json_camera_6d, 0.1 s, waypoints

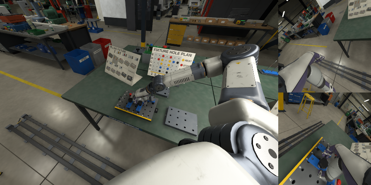R 7 73 674, 1 69 72, -96 -19 19, 45, tips 15 17 124, 24 76 126, 6 76 125, -10 41 66, -21 40 59. L -579 176 221, 0 69 73, 47 64 -61, 96, tips 15 12 123, 21 -106 124, 4 -106 125, -13 -107 122, -28 -104 102. Base. Head -28 47. Camera 1497, 0 -69 -73
{"right": {"position": [0.007, 0.073, 0.674], "rotation": [-0.268, 0.698, -0.664, -0.963, -0.190, 0.189], "gripper": 0.045, "thumb": [0.015, 0.017, 0.124], "index": [0.024, 0.076, 0.126], "middle": [0.006, 0.076, 0.125], "ring": [-0.010, 0.041, 0.066], "little": [-0.021, 0.040, 0.059]}, "left": {"position": [-0.579, 0.176, 0.221], "rotation": [0.885, -0.338, 0.321, 0.466, 0.642, -0.608], "gripper": 0.096, "thumb": [0.015, 0.012, 0.123], "index": [0.021, -0.106, 0.124], "middle": [0.004, -0.106, 0.125], "ring": [-0.013, -0.107, 0.122], "little": [-0.028, -0.104, 0.102]}, "base": [0.000, 0.000, 0.000], "head": [-0.485, 0.813]}

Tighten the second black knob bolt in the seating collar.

{"right": {"position": [0.007, 0.073, 0.673], "rotation": [0.056, 0.726, -0.685, -0.998, 0.047, -0.033], "gripper": 0.044, "thumb": [0.015, 0.016, 0.124], "index": [0.023, 0.076, 0.125], "middle": [0.006, 0.076, 0.125], "ring": [-0.010, 0.041, 0.066], "little": [-0.021, 0.039, 0.059]}, "left": {"position": [-0.579, 0.176, 0.221], "rotation": [0.885, -0.338, 0.320, 0.465, 0.643, -0.608], "gripper": 0.096, "thumb": [0.015, 0.012, 0.123], "index": [0.021, -0.106, 0.124], "middle": [0.004, -0.106, 0.125], "ring": [-0.013, -0.107, 0.122], "little": [-0.028, -0.104, 0.102]}, "base": [0.000, 0.000, 0.000], "head": [-0.477, 0.812]}
